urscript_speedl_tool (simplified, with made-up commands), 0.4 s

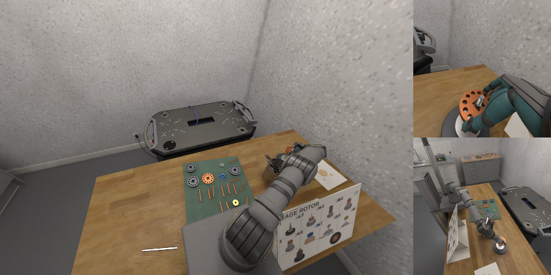R 546 688 568, -31 90 31, 70 -1 72, 44, tips 13 0 105, 12 77 107, 5 38 52. Base. Camera 817, 0 71 71, 100 0 0

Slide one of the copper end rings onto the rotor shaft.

speedl(in_tool([0.000, 0.001, 0.001, 0.00, 0.00, 0.00]), a=5)
rq_move(161)
set_thumb([0.000, 0.000, 0.000])
set_index([0.000, 0.000, 0.000])
set_middle([0.000, 0.000, 0.000])
set_base([0.000, 0.000, 0.000])
